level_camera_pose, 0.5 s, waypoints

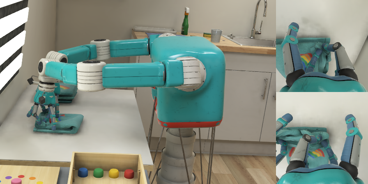R -337 565 1578, -15 98 -14, 68 20 71, 0, tips 0 -8 120, 76 0 122, 0 5 118, -76 0 122. L -327 567 1444, -10 99 -11, -65 -15 -75, 1, tips 0 8 120, 75 0 122, 0 -6 118, -85 0 117. Base. Camera 1343, 2 28 96, 100 -8 0
R416641645485598486568520571000t500500500i500500500m500500500r500500500 L418642611490599489435485425001t500500500i500500500m500500500r500500500 B500500500

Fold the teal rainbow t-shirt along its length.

R415642645t500517488m500479484 L418642611490599489435485425000t500483488i501500500m500523483r500500499
